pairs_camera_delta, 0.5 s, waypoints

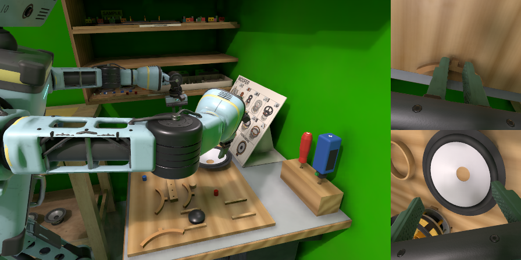R 67 51 833, -13 61 78, 47 73 -49, 94. L -96 -67 1239, 4 91 42, -97 13 -19, 20. Base. Camera 505, -3 -91 -42

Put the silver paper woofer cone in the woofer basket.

R: position x=-11 y=+11 z=+44 rotation rx=-25.7 ry=-2.1 rz=-12.4 | L: position x=+0 y=+0 z=+0 | base forward=+0 left=+0 turn_left=+0.0
